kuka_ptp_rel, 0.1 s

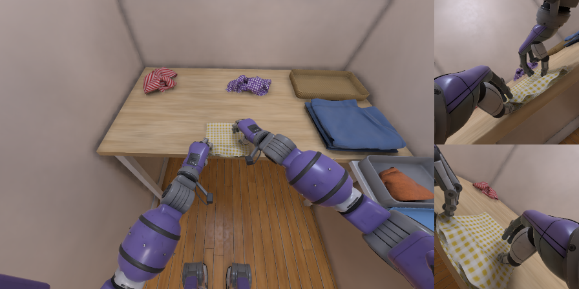R joints 44 36 -44 104 9 -36 35, 549 -87 826, 39 18 -90, 83 37 43, 29, tips 15 24 124, 23 69 125, 6 69 125, -10 40 66. L joints 12 10 -25 111 -31 -20 35, 475 36 826, 65 -18 -74, -72 19 -67, 10, tips 15 -34 124, 24 -59 125, 6 -60 125, -10 -40 66. Torso joints 443. Base. Head 0 54. Camera 154 0 1317, 58 0 -81, 0 -100 0

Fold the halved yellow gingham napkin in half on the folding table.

R: GRIP(31.9)
L: PTP_REL {A1 -0.27, A2 -0.09, A3 0.09, A4 0.01, A5 -0.16, A6 0.22, A7 0.00}
L: GRIP(2.3)
L: SET_index({index_x 0.0, index_y 1.2, index_z 0.2})
